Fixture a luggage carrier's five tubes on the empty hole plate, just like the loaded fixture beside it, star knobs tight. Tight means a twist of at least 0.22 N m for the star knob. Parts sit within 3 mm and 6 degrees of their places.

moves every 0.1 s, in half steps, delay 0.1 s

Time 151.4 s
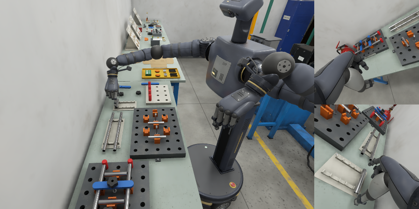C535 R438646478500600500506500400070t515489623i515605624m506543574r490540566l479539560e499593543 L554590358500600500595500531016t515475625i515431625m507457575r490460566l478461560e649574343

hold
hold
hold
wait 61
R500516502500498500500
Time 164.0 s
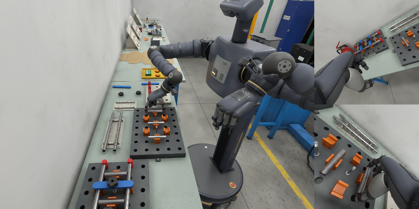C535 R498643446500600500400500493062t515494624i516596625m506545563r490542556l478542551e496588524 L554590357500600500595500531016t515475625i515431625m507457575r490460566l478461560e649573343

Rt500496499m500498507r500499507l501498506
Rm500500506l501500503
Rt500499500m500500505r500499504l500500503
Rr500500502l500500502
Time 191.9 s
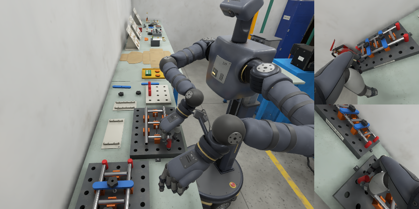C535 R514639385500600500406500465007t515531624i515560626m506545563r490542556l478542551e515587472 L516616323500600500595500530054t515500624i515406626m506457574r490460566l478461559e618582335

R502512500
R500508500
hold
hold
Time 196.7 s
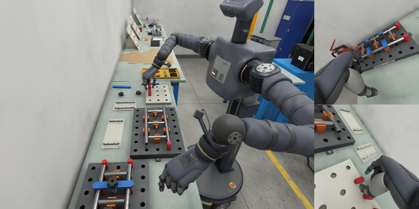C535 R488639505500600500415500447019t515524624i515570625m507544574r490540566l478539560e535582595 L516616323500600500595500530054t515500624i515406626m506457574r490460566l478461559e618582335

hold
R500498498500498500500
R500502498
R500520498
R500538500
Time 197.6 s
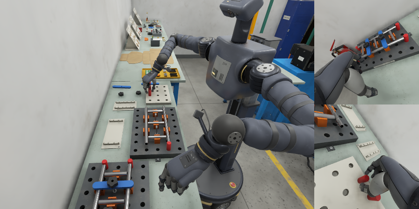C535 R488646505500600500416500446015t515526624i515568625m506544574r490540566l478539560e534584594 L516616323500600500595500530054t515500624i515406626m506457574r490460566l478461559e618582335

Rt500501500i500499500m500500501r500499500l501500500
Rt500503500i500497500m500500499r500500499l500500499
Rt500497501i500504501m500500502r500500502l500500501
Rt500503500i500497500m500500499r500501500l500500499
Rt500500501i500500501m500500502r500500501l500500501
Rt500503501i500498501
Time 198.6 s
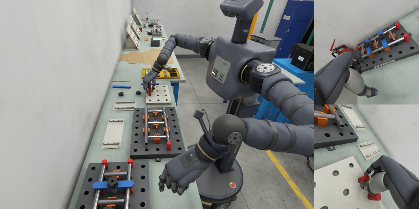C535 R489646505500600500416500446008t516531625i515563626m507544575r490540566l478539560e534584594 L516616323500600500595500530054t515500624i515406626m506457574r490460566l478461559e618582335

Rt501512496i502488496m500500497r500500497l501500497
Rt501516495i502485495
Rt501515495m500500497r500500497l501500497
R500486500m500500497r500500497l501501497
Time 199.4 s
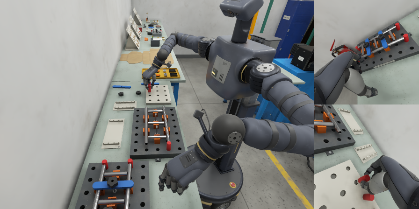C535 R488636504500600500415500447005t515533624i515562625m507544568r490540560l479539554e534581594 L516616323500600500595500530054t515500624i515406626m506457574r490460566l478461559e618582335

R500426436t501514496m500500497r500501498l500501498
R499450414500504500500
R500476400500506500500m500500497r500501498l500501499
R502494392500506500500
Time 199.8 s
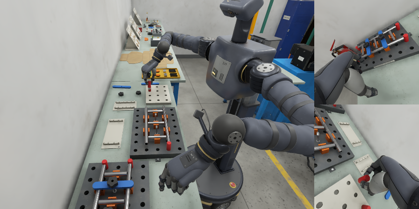C535 R489622489500600500414500449006t515533624i515562625m507544565r490541557l479540552e522579585 L516616323500600500595500530054t515500624i515406626m506457574r490460566l478461559e618582335

R502500392500504500500e418496387
R502500392500504500500m500501499r499501499l500501499
R500498394500506502500
R502498394500506502500
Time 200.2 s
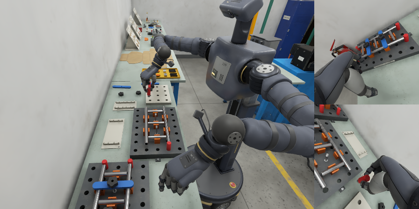C535 R489622465500600500412500452006t515533624i515562625m507545563r490542556l478541551e504579561 L516616323500600500595500530054t515500624i515406626m506457574r490460566l478461559e618583335

R502500394500506500500
R502498392e474494385
R502498392500504500500e482490387
R502498394500506502500
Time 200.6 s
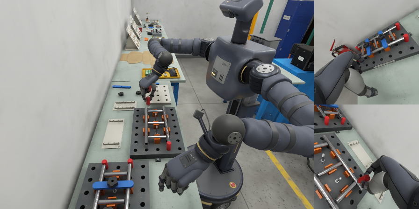C535 R489622442501600501411501455006t515533624i515562625m507545563r490542556l478542551e496579536 L516616323500600500595500530054t515500624i515406626m506457574r490460566l478461559e618582335

R502500394498506502500
R502500394498504502500
R502498394498504500500
R502498394498506500500e524494395
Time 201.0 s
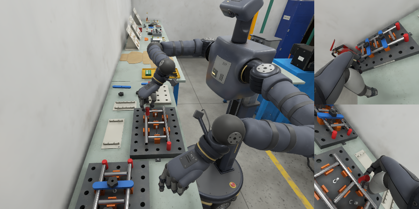C535 R490622418500600501409500459006t515533624i515562625m507545563r490542556l478542551e496578511 L516616323500600500595500530054t515500624i515406626m506457574r490460566l478461559e618582335

R500498394500506502500e534490395
R500502394500506502500e542496395
R502510394498504502500e550502398
R499530410498504502500
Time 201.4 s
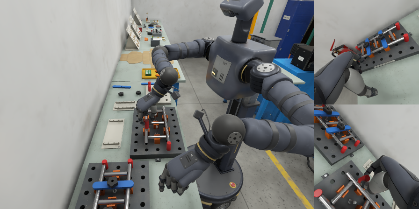C535 R490623395501600501407501463006t515533624i515562625m507545563r490542556l478542551e504577487 L516616323500600500595500530054t515500624i515406626m506457574r490460566l478461559e618582335

R498554436
R497564464
R498560488
R498542500
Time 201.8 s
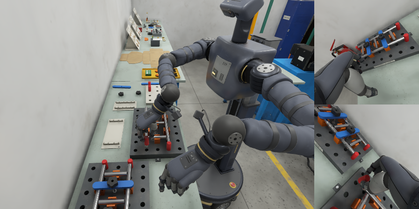C535 R490634382500600501407500465006t515533624i515562625m507545563r490542556l478542551e514582472 L516616323500600500595500530054t515500624i515406626m506457574r490460566l478461559e618582335

R498520504
hold
R500498500
hold
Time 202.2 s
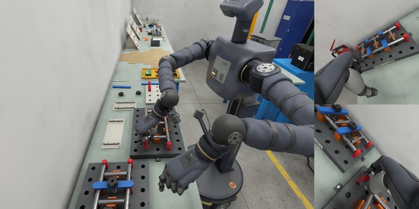C535 R490638382500600500407500464006t515533624i515562625m507545563r490542556l478542551e514586472 L516616323500600500595500530054t515500624i515406626m506457574r490460566l478461559e618582335

R500498502
R500500508498500500500
R500504508
R500506504
R502508500
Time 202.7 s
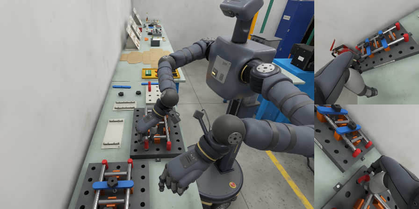C535 R490639383500600499407500465006t515533624i515562625m507545563r490542556l478542551e513586474 L516616323500600500595500530054t515500624i515406626m506457574r490460566l478461559e618582335

R502512500
R500510500
R500504502
hold
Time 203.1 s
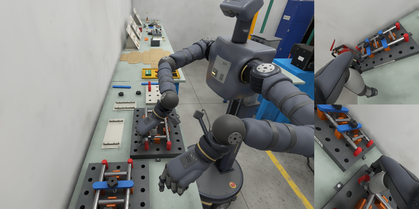C535 R490641383500600499407500464006t515533624i515562625m507545563r490542556l478542551e513588474 L516616323500600500595500530054t515500624i515406626m506457574r490460566l478461559e618582335

hold
hold
R500504500
R500508500
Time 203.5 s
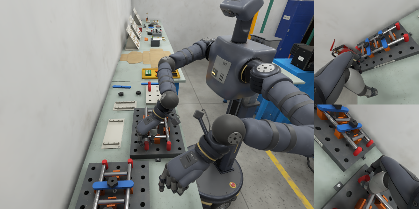C535 R490641383500600499407500464006t515533624i515562625m507545563r490542556l478542551e513588474 L516616323500600500595500530054t515500624i515406626m506457574r490460566l478461559e618582335

R500508500
R500506500t500511497i502489497
Rt500504499i501496499
Rt500499500i500501500
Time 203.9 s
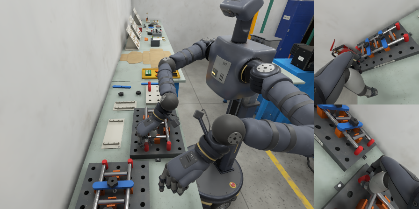C535 R490643383500600499407500464006t515533624i516562625m507545563r490542556l478542551e513589474 L516616323500600500595500530054t515500624i515406626m506457574r490460566l478461559e618582335

R500500502t500498500i499502500
Rt500497500i499503500
Rt500496500i500504500
Ri500503500
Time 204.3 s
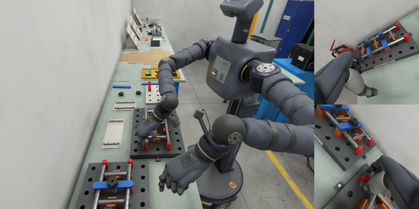C535 R490643383500600499407500464011t515530624i515565626m507545563r490542556l478542551e513589474 L516616323500600500595500530054t515500624i515406626m506457574r490460566l478461559e618582335

Rt500497500i500501500m500499505r500500503l500498504
Rm500499506r500499503l500499503
Rm499500506r500498507l501498506
R500494500t500497500i500503500m499498504r500499504l501500503
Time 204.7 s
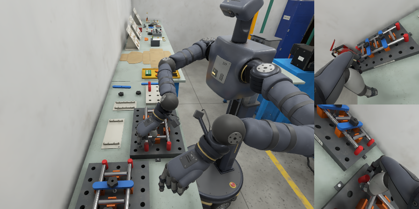C535 R490643383500600499407500464015t515527624i515567626m507544568r490542559l478540554e513589474 L516616323500600500595500530054t515500624i515406626m506457574r490460566l478461559e618582335

R500468502t500497500m500499504l500500503e496478500
R502442508m500499503r500500502l500500502e488460512
R501438540500506502500m500500502
R499450574500510500500m500501502r500500502
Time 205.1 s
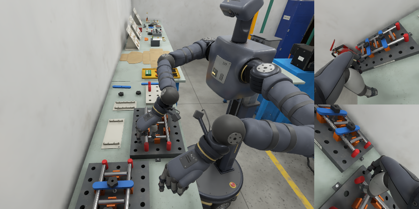C535 R490635385499600499406499465018t515524624i515570626m506543572r490541563l478540558e512584475 L516616323500600500595500530054t515500624i515406626m506457574r490460566l478461559e618582335

R496470596500514500500r500500502l501500501
R496490608500518498500
R498498608500520498500l501500501e463496585
R498500606502520498500
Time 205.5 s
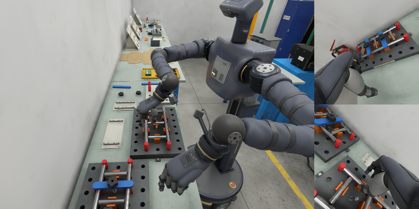C535 R490630406499600498403499476019t515524624i515571626m507543574r490541565l479539559e503582490 L516616323500600500595500530054t515500624i515406626m506457574r490460566l478461559e618582335

R498500606502518498500
R498502608502518498500
R498502610502518500500
R498502608502520500500e491502582
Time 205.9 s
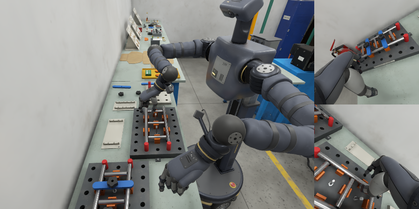C535 R489630429499600499401499490019t515524624i515571626m507543574r490541566l479539559e497582509 L516616323500600500595500530054t515500624i515406626m506457574r490460566l478461559e618582335

R498500608502520498500e495498586
R498502608502518498500e499496590
R498502608502518498500
R498500608502520498500e511488588
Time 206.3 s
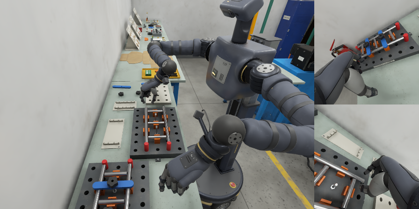C535 R489630452499600499400499504019t515524624i515571626m507543574r490541566l479539559e495582528 L516616323500600500595500530054t515500624i515406626m506457574r490460566l478461559e618582335

R498500608500520498500e517472591 Le500492500
R500500608500520500500e523482591
R500500606502518500500e529496593
R496500606502518498500e537494591
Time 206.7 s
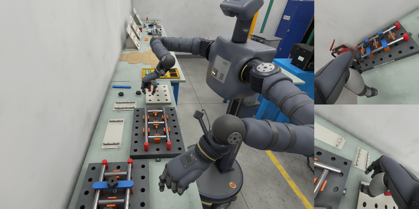C535 R488629475499600499402499518019t515524624i515571626m507543574r490541566l479539559e499579548 L516616323500600500595500530054t515500624i515406626m506457574r490460566l478461559e618582335

R498502606502518498500
R498498606500518500500
R498500606500518500500
R500504604502518500500
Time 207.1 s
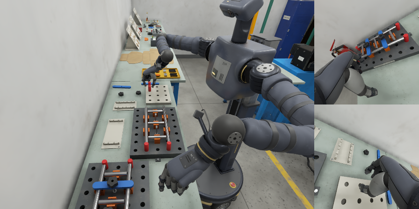C535 R488630499500600499405500532019t515524624i515571626m507543574r490541566l479539559e509578569 L516616323500600500595500530054t515500624i515406626m506457574r490460566l478461559e618582335

R498516596502516500500
R499528582502514498500
R500540552
R499542524500502500500
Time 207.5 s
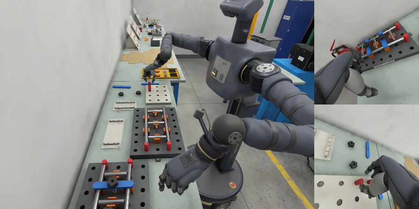C535 R488634518500600500409500542019t515524624i515571626m507543574r490541566l479539559e523580586 L516616323500600500595500530054t515500624i515406626m506457574r490460566l478461559e618582335

R498528508
R500510502
Re498492498
hold
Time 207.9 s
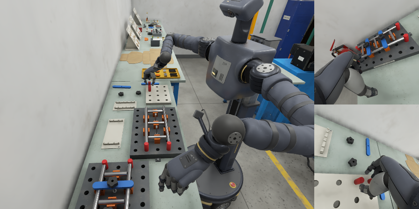C535 R487639520500600500409500542019t515524624i515571626m507543574r490541566l479539559e526582588 L516616323500600500595500530054t515500624i515406626m506457574r490460566l478461559e618582335

hold
R500520498
R500540498t500501500i500498500
R502536500t501506499i501493499m500500499r500500499l500500499
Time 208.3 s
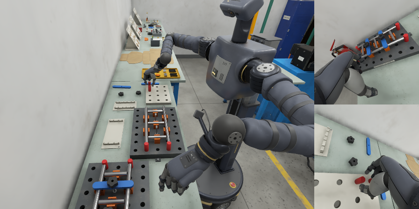C535 R488642520500600500409500542019t515524624i515571626m507543574r490541566l479539559e526581588 L516616323500600500595500530054t515500624i515406626m506457574r490460566l478461559e618582335

R502522500t500501500i500498500m500500501r500500501l500499500
hold
R500502500l500500501
hold
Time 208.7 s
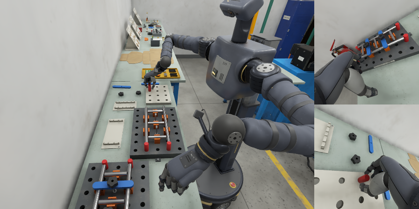C535 R488646519500600500409500542016t515525624i515568626m507543574r490541566l479539560e525583587 L516616323500600500595500530054t515500624i515406626m506457574r490460566l478461559e618582335

Rt500505500i500494500
hold
Rt500505500i500493500
Rt500504500i501493500
Rt500504500i500499499
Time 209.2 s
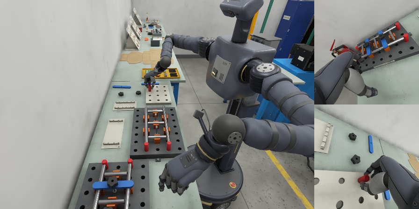C535 R488646520500600500409500542009t515530624i515563626m507543575r490541566l478539560e525583587 L516616323500600500595500530054t515500624i515406626m506457574r490460566l478461559e618582335

Rt500503499i501495498m500500499r500500499
Rt501508497i502489496m500500497r500500498l501500498
Rt501513496i502484495r500500497l501500497
R500486500t501514495i502485495m500500497r500500497
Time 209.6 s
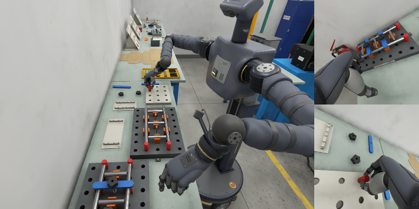C535 R488646520500600500409500542007t515530624i516561625m507544573r490541565l479539559e525583587 L516616323500600500595500530054t515500624i515406626m506457574r490460566l478461559e618582335

R500462500m500500497r500500497l501500497
R502436494m500500497r500500497
R507414486m500500497r500500497l501500498
R513410466500498500500m500500497r500500497l500500498
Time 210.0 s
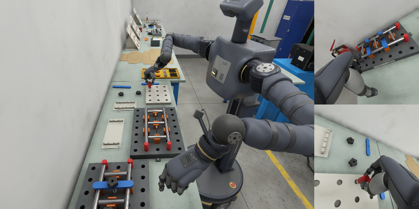C535 R488636519500600500409500542007t515531624i516560625m507544569r490540561l479539555e526581588 L516616323500600500595500530054t515500624i515406626m506457574r490460566l478461559e618582335

R522424443500494500500e452470454 Le500502500
R529450419500490500500m500500497r500501497l500500498e434474434
R533476405502490498500e423472411
R538492399500490498500m500500497r500501498l500501498e428458397
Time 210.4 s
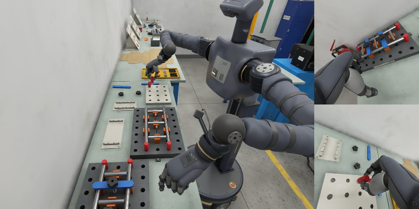C535 R493622505500600500407500538007t515531624i516560625m507544566r490541558l479539553e516575579 L516616323500600500595500530054t515500624i515406626m506457574r490460566l478461559e618582335

R538498399500490500500e438438386
R538500401500490500500e450432382
R540498401500490500500m500501499r500501499l500501499e464428377
R540502401500490500500e481424371
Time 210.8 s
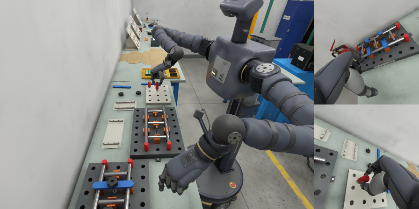C535 R501622483500600500405500531007t515531624i516560625m507544564r490541557l478540552e502564554 L516616323500600500595500530054t515500624i515406626m506457574r490460566l478461559e618582335

R538510403500490500500e491442376
R531530417498492498500e492486394
R522554441498494498500e489524420
R513566468e488540448
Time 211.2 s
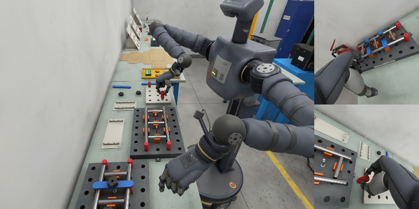C535 R509627464500600500403500525007t515531624i516560625m507545563r490542556l478541551e499553528 L516616323500600500595500530054t515500624i515406626m506457574r490460566l478461559e618582335

R504560488e491540472
R502542498e494528488
hold
hold
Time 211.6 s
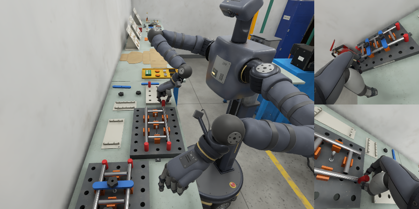C535 R510638461500600500403500524007t515531624i516560625m507545563r490542556l478541551e497561519 L516616323500600500595500530054t515500624i515406626m506457574r490460566l478461559e618582335

R500498502
hold
R498500498
R498502492500500502500
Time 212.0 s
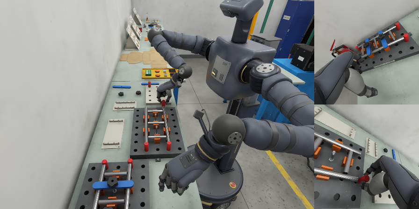C535 R510638461500600500403500524007t515531624i516560625m507545563r490542556l478541551e497561519 L516616323500600500595500530054t515500624i515406626m506457574r490460566l478461559e618582335

R500504492
R500504496500500502500
R500506500
R500512502
